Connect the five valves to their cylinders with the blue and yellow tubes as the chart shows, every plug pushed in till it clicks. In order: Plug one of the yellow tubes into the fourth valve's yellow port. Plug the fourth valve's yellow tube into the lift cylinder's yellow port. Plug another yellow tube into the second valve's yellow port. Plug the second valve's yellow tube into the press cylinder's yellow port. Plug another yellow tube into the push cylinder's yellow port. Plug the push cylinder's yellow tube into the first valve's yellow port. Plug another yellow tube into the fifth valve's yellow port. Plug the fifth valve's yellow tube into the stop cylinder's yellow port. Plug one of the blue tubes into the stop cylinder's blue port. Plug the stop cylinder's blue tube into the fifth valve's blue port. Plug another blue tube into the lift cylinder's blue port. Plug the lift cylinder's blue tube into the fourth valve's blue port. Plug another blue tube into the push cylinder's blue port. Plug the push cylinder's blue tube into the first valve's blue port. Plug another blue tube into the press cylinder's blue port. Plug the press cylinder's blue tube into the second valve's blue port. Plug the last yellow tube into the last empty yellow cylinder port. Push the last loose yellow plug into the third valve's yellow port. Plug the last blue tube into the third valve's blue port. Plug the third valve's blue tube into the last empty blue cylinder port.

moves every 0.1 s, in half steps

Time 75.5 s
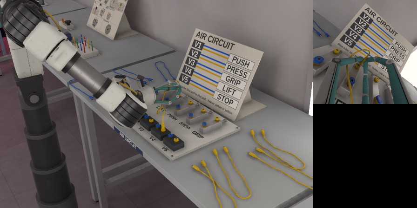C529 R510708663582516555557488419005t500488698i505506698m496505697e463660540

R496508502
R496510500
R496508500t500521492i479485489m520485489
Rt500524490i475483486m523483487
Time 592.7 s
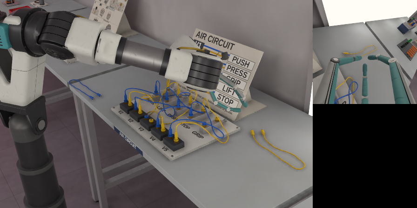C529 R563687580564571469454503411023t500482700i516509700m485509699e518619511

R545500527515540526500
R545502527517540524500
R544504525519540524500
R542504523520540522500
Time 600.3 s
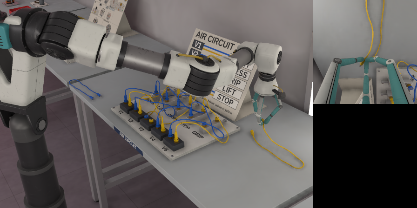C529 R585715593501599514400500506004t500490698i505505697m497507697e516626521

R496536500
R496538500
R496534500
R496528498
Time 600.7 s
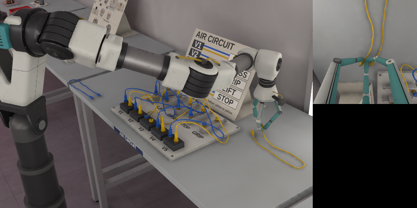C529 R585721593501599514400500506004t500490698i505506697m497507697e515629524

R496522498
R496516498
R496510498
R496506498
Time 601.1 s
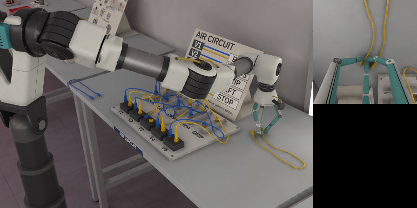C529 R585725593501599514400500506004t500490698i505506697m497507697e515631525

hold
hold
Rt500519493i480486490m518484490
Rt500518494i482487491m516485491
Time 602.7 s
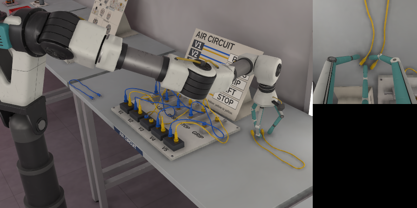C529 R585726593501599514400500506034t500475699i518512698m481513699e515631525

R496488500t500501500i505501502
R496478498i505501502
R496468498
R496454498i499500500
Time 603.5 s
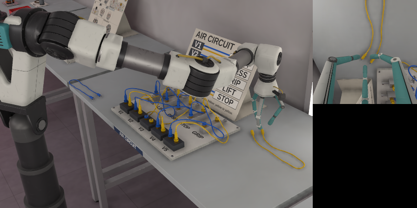C529 R585714593501599514400501506036t500476699i522512699m479513700e516626521

R496428500
R496436498t500505500i496498500m504497500
R496448500
R494460497t500505500i496497500m504497500
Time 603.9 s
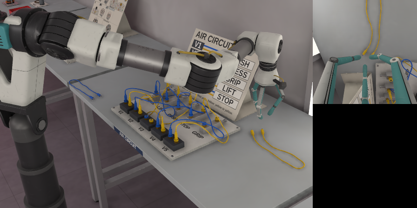C529 R585704593501599514400501506029t500480699i519511699m482511700e518622519

R496472500t500504499i494496498m506496498
Rt500516495i480488493m520488493
R496490500t500503499i496498499m504497499
Rt500495502i506503503m494504503
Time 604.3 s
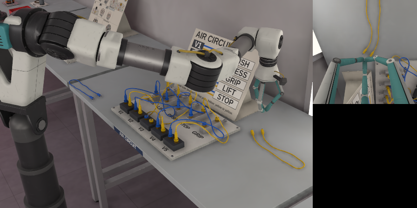C529 R585701593501599514400500506001t500491696i506503696m495502696e518621518

hold
Ri505503502
R496496498m498501500
hold
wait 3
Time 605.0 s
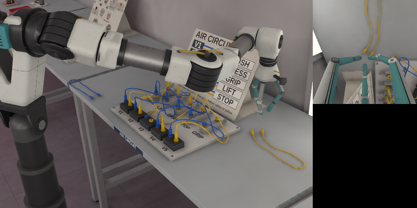C529 R585701593501599514400500506023t500482699i515509700m484509700e518621518

R496510500500502500500t500501500i498499500m502499500
R496526500500504500500t500508497i489494496m510494496
R496548502500506500500t500502500i498499500m502499500
R496564504500508500500t500506499i492496498m507496498
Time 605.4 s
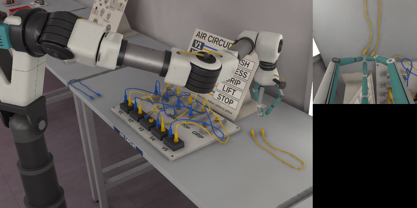C529 R585706594501599514400500508012t500486699i510505698m490506698e518623519

R496574504500510500500t500514495i483490493m517490493
R496576504500510500500t500499501i503502501m498501501
R496570504500508498500
R496562502
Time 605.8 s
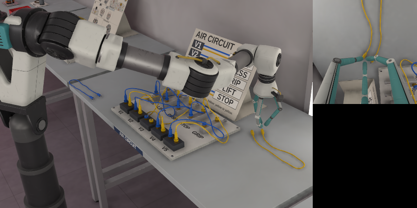C529 R585718595501599514401500513013t500487699i511506699m489506699e516628523

R496552500
R494542499
R496530500
R496520500
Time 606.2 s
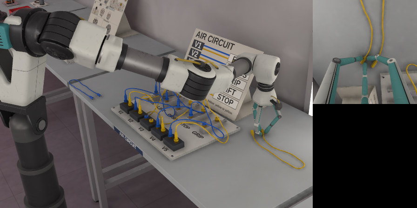C529 R585726594502599514401500513016t500486700i512507699m488507699e514632526

hold
hold
Rm499499500
Ri500500501m499500500
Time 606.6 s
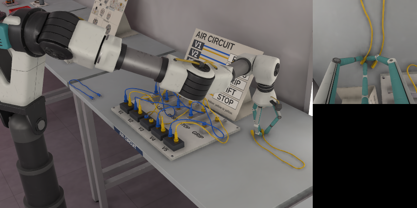C529 R585726594502599514401501513016t500486700i512507698m488508699e514632527

Ri498499501
hold
R496504500i498499501
Rt500506498i496497499m506496498
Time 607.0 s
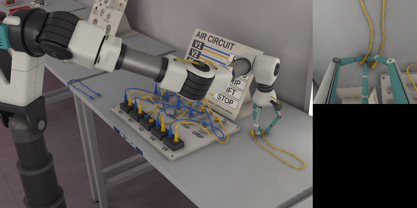C529 R585726594502599514401501513014t500486700i509506698m487508699e514632527

Rt500517494i483490493m519488492
Rt500526489i472483485m530482485
Rt500528488i470480483m527481485
Ri471479483m520482488
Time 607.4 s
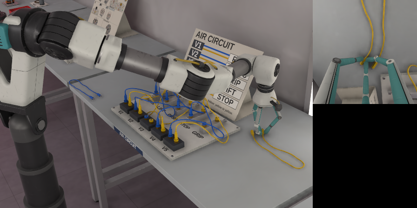C529 R586726594503599514401501513005t500489698i506506697m497506696e514632527

Ri472479483
Rt500526489m519481489
hold
Ri473478483m518480489
hold
Ri473477483m518479489
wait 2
R496486500i474476483m516479489
R496468500
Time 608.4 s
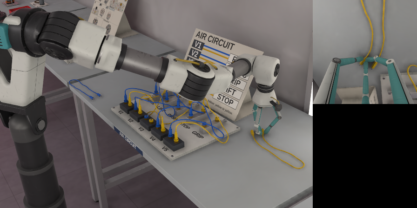C529 R585726594502599514401501513005t500488698i506505697m497505696e514632526

R496436500t500527488i471482484m525482485
R496410498498500500500t500521492i480487490m518487491e516462484
R497404492488492499500t500519493i482488491m516488492
R502408486476482495500t500520493i480486490m517486491
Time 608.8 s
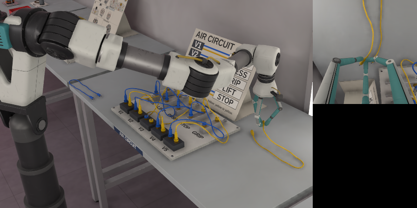C529 R586715594503599512401501512005t500488698i505506697m497506696e516627523

R504414480468474494500t500519493i481487490m515487492
R505414472463470492500
R506412464461468490500
R507410458461468488500
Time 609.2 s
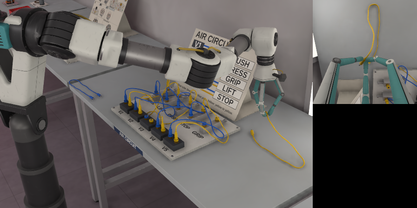C529 R587702589506600494400506496005t500488698i505506697m497506696e518622527

R509408453461468486500
R510408449464468484500
R508406443464468482500
R509404437466468482500t500521492i480486489m517486491
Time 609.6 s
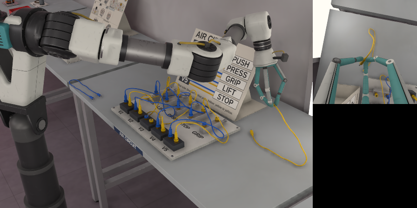C529 R590687580518595476404512476005t500488698i505506697m497506696e520617525

R507402432466468480500
R508402430466468478500
R508402428468466476500t500523491i476484487m521484489
R506402426468466476500t500520492i480486489m517486490
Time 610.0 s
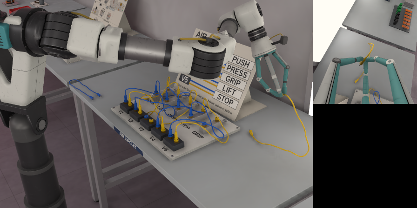C529 R593673570532588464410516459005t500488698i505506697m497506696e521611515

R504402424470466477500t500519493i481487490m516487492
R502404424473466475500
R500408426475466475500
R496412427477464473500
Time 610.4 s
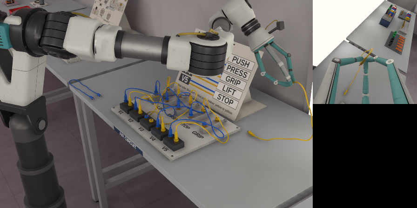C529 R596655556554574459425520437005t500488698i505506697m497506696e519602501

R493418433477464473500
R489422438479462472500
R484430448481462472500
R477438457483460474500
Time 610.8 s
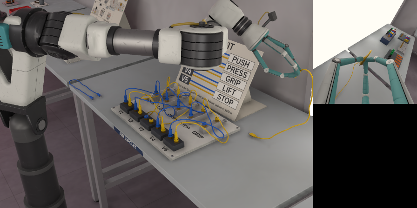C529 R596641546573559464444521420005t500488698i505506697m497506696e514590485

R469450472485460474500
R461462486485460474500e455430435
R453478503487458474500e459444449
R446492518489458475500
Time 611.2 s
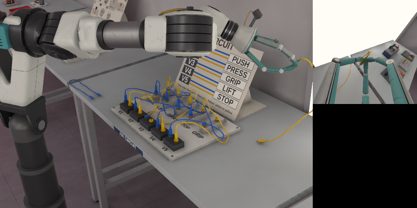C529 R592633544587544478467520408005t500488698i505506697m497506696e507578474

R438506537490456477500
R430518553490456477500
R424534570490454479500
R421546582492454479500
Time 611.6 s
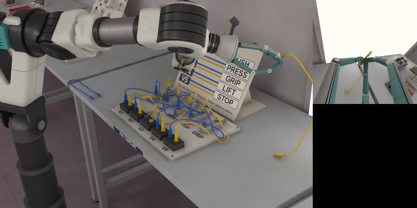C529 R582635552595531499493517402005t500488698i505506697m497506696e505574472

R418556589492454481500
R417562593492456481500t500520492i480485489m518487490
R419568598494456483500t500519493i482486490m516488491
R421572598494456483500t500520492i480485489m518487490
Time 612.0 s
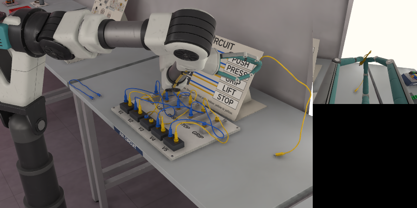C529 R570644569595522522519512403005t500488698i505506697m497506696e510581477

R425578596494456485500t500519493i482486490m516488492
R427582593492456485500
R430586591491456487500
R432590589489456487500t500520492i480485489m517487490
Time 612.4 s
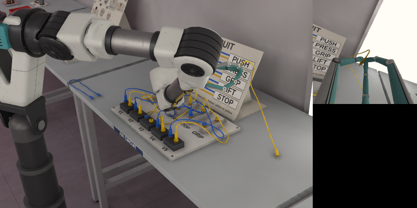C529 R558657586589516543543505410005t500488698i506506697m497506696e514595484

R436592584489454487500
R443596576487452487500t500523491i476483487m521485489
R453596563487452487500t500526490i473482485m524483487
R460596552487452487500t500527488i472481483m525482485
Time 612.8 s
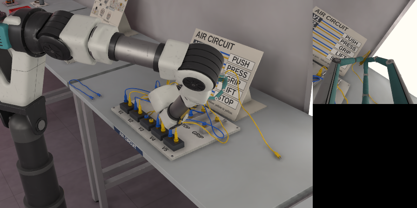C529 R548673601576512564565496424005t500489698i505506697m497506696e515607489

R472592535485454486500t500527489
R484588520485458486500
R491588507489472491500e500528518
R494588501494484495500
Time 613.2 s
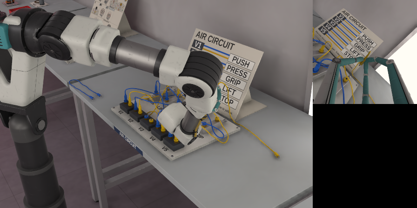C529 R544688606561512579579485441005t500489698i505506697m497506696e515612492

R496580502t500519493i480485489m517486491
R496568500t500518494i482486491m516487492
R496552500
R496536498
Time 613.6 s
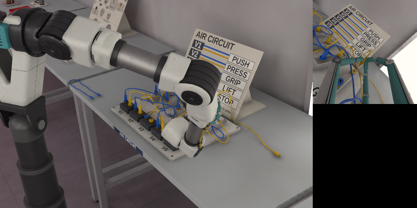C529 R543701607558513580581484444005t500488698i505506698m497506696e514620496

R498520500
R498508500
hold
hold
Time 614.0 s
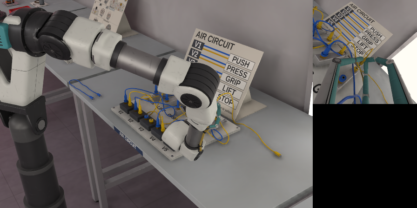C529 R543704607558513580581484444005t500488698i505506698m497506696e513622497

hold
hold
hold
R498496500
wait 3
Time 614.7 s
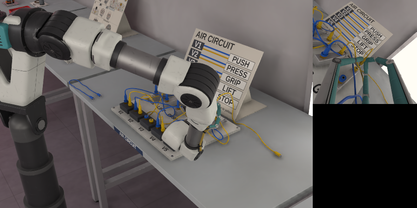C529 R543704607558513580581484444005t500488698i505506698m497506696e513622497

R498498500
R496500500
R496504498502500502500
R496508496502500504500
R496510496503500506500
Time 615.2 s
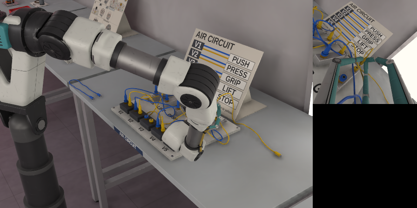C529 R543705606558513580581486443005t500488698i505506698m497506696e513623497

R494510495503500506500
R494508497503500506500
R498506500
R502506502
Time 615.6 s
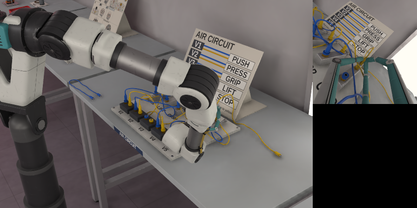C529 R543707606558514580582489443005t500488698i505506698m497506696e513623497

R504506504
R505504507
R502504504
R500504500
